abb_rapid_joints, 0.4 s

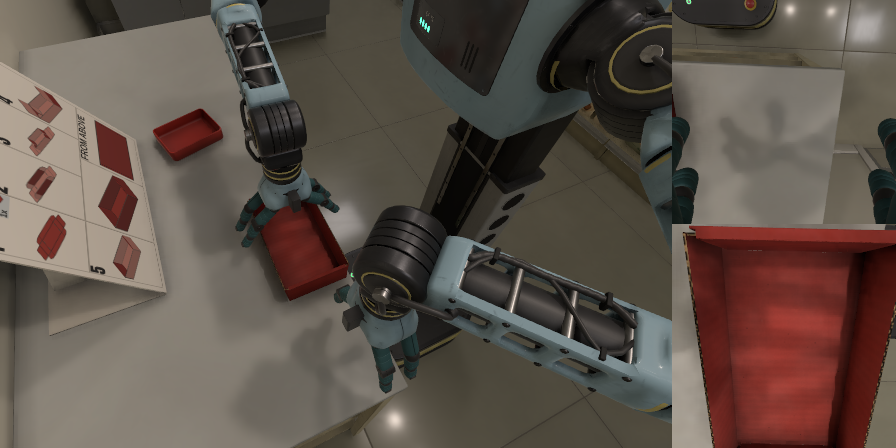R joints 77 17 -101 101 74 -77 -95, 384 3 62, 1 0 -100, -100 -3 -1, 112, tips 18 -86 119, 19 87 118, -19 87 119, -19 -87 119. L joints 42 74 -54 130 75 -89 -37, 357 269 131, -1 -1 -100, -2 100 -1, 112, tips 19 66 131, 19 -66 131, -19 -66 131, -19 66 131. Torso joints 794. Base. Camera 483 385 633, -26 -49 -83, -90 43 3
T_ROB_R: MoveAbsJ [76.9,17.5,-101.4,100.6,73.9,-77.4,-95.5], vmax, fine, tool0;
T_ROB_R: g_MoveTo 111.7;
T_ROB_R: Set_thumb [18.4,-85.8,118.9];
T_ROB_R: Set_index [18.6,86.6,118.4];
T_ROB_R: Set_middle [-18.6,86.9,118.6];
T_ROB_R: Set_ring [-18.6,-87.0,118.6];
T_ROB_L: MoveAbsJ [42.5,74.1,-54.1,130.0,75.1,-89.5,-36.7], vmax, fine, tool0;
T_ROB_L: g_MoveTo 111.7;
T_ROB_L: Set_thumb [18.8,65.9,131.2];
T_ROB_L: Set_index [18.6,-66.4,131.0];
T_ROB_L: Set_middle [-18.6,-66.3,131.2];
T_ROB_L: Set_ring [-18.6,65.9,131.1];
Set_torso [793.8];
Set_base [0.0,0.0,0.0];

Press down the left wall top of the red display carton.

T_ROB_R: MoveAbsJ [75.7,17.2,-102.5,100.2,72.4,-76.3,-95.0], vmax, fine, tool0;
T_ROB_R: Set_thumb [18.4,-86.4,118.4];
T_ROB_R: Set_index [18.6,86.5,118.0];
T_ROB_R: Set_middle [-18.6,86.8,118.7];
T_ROB_R: Set_ring [-18.6,-86.9,118.3];
T_ROB_L: MoveAbsJ [42.4,74.0,-54.1,129.9,75.0,-89.4,-36.7], vmax, fine, tool0;
T_ROB_L: Set_thumb [18.7,65.7,130.7];
T_ROB_L: Set_index [18.6,-65.5,130.9];
T_ROB_L: Set_middle [-18.6,-65.7,131.2];
T_ROB_L: Set_ring [-18.6,65.3,131.0];
Set_base [-0.1,0.0,0.0];
